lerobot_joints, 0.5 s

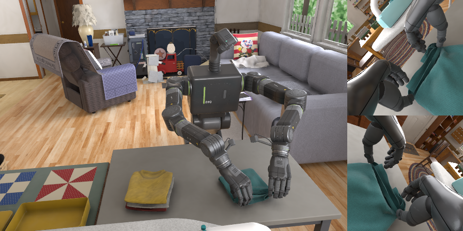R joints 91 10 -73 38 85 -52 -18, 745 -49 839, 7 6 -100, 75 65 10, 28, tips 15 26 125, 21 68 126, 4 68 125, -13 69 122, -27 71 109. L joints 99 20 -96 60 78 -44 23, 726 80 837, 9 -4 -100, -91 39 -9, 28, tips 15 -25 124, 21 -68 125, 4 -68 125, -12 -69 122, -27 -71 109. Torso joints 183. Base. Camera 1495 -334 1547, -90 6 -42, 8 100 -4
{"right_j1.pos": 91.2, "right_j2.pos": 9.8, "right_j3.pos": -72.7, "right_j4.pos": 38.1, "right_j5.pos": 84.9, "right_j6.pos": -52.2, "right_j7.pos": -18.5, "right_grip.pos": 29, "right_thumb_x.pos": 15.3, "right_thumb_y.pos": 25.5, "right_thumb_z.pos": 124.8, "right_index_x.pos": 20.9, "right_index_y.pos": 68.5, "right_index_z.pos": 125.7, "right_middle_x.pos": 4.2, "right_middle_y.pos": 68.1, "right_middle_z.pos": 125.3, "right_ring_x.pos": -12.8, "right_ring_y.pos": 68.6, "right_ring_z.pos": 121.9, "right_little_x.pos": -27.5, "right_little_y.pos": 71.0, "right_little_z.pos": 108.9, "left_j1.pos": 99.3, "left_j2.pos": 20.4, "left_j3.pos": -96.2, "left_j4.pos": 60.0, "left_j5.pos": 77.5, "left_j6.pos": -44.2, "left_j7.pos": 23.3, "left_grip.pos": 29, "left_thumb_x.pos": 15.0, "left_thumb_y.pos": -25.2, "left_thumb_z.pos": 124.3, "left_index_x.pos": 20.7, "left_index_y.pos": -68.0, "left_index_z.pos": 125.2, "left_middle_x.pos": 3.6, "left_middle_y.pos": -68.5, "left_middle_z.pos": 124.9, "left_ring_x.pos": -12.2, "left_ring_y.pos": -69.0, "left_ring_z.pos": 121.9, "left_little_x.pos": -27.4, "left_little_y.pos": -71.0, "left_little_z.pos": 109.4, "t1.pos": 183.0, "forward.pos": 0.0, "left.pos": 0.0, "turn_left.pos": 0.0}

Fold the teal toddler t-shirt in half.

{"right_j1.pos": 89.6, "right_j2.pos": 15.0, "right_j3.pos": -73.7, "right_j4.pos": 46.5, "right_j5.pos": 83.1, "right_j6.pos": -39.0, "right_j7.pos": -16.7, "right_grip.pos": 29, "right_thumb_x.pos": 15.2, "right_thumb_y.pos": 25.5, "right_thumb_z.pos": 124.9, "right_index_x.pos": 20.9, "right_index_y.pos": 68.4, "right_index_z.pos": 125.7, "right_middle_x.pos": 4.1, "right_middle_y.pos": 68.0, "right_middle_z.pos": 125.3, "right_ring_x.pos": -12.8, "right_ring_y.pos": 68.7, "right_ring_z.pos": 121.9, "right_little_x.pos": -27.4, "right_little_y.pos": 71.1, "right_little_z.pos": 108.9, "left_j1.pos": 100.3, "left_j2.pos": 24.3, "left_j3.pos": -99.1, "left_j4.pos": 66.8, "left_j5.pos": 60.2, "left_j6.pos": -34.7, "left_j7.pos": 37.8, "left_grip.pos": 29, "left_thumb_x.pos": 15.0, "left_thumb_y.pos": -25.4, "left_thumb_z.pos": 124.3, "left_index_x.pos": 20.6, "left_index_y.pos": -68.8, "left_index_z.pos": 125.3, "left_middle_x.pos": 3.6, "left_middle_y.pos": -68.5, "left_middle_z.pos": 124.8, "left_ring_x.pos": -12.2, "left_ring_y.pos": -69.1, "left_ring_z.pos": 121.9, "left_little_x.pos": -27.3, "left_little_y.pos": -71.1, "left_little_z.pos": 109.4, "t1.pos": 182.4, "forward.pos": 0.0, "left.pos": 0.0, "turn_left.pos": 0.0}
